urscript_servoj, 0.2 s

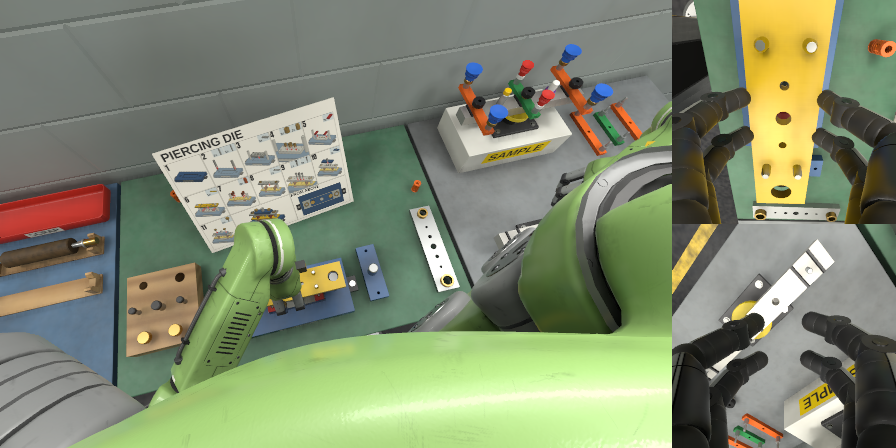R joints 64 -15 79 50 118 150 7, 260 -575 225, 0 0 -100, 68 73 0, 29, tips 18 -23 147, 18 22 146, -18 22 146, -18 -23 147. L joints -41 -59 69 98 128 138 -11, 248 52 154, 0 0 -100, 100 1 0, 52, tips 18 33 146, 18 -34 146, -18 -34 146, -18 33 146. Torso joints 827. Base. Head -13 67. Camera 88 -15 829, 38 -9 -92, -23 -97 0
servoj([1.1254, -0.2656, 1.3788, 0.8656, 2.0673, 2.6096, 0.1211]) # right
rq_move(196) # right
set_thumb([0.018, -0.023, 0.147]) # right
set_index([0.018, 0.022, 0.146]) # right
set_middle([-0.018, 0.022, 0.146]) # right
set_ring([-0.018, -0.023, 0.147]) # right
servoj([-0.7111, -1.0332, 1.2031, 1.7087, 2.2321, 2.4021, -0.1863]) # left
rq_move(151) # left
set_thumb([0.018, 0.033, 0.146]) # left
set_index([0.018, -0.034, 0.146]) # left
set_middle([-0.018, -0.034, 0.146]) # left
set_ring([-0.018, 0.033, 0.146]) # left
set_torso([0.827])
set_base([0.000, 0.000, 0.0000])
set_head([-0.2342, 1.1710])

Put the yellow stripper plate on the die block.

servoj([1.1262, -0.2666, 1.3849, 0.8618, 2.0636, 2.6141, 0.1167]) # right
set_index([0.018, 0.023, 0.147]) # right
servoj([-0.7100, -1.0301, 1.1972, 1.7136, 2.2295, 2.4056, -0.1900]) # left
rq_move(180) # left
set_thumb([0.018, 0.010, 0.139]) # left
set_index([0.017, -0.001, 0.135]) # left
set_middle([-0.019, 0.000, 0.135]) # left
set_ring([-0.019, 0.000, 0.135]) # left
set_torso([0.826])
set_base([0.000, 0.000, -0.0001])
set_head([-0.2339, 1.1696])
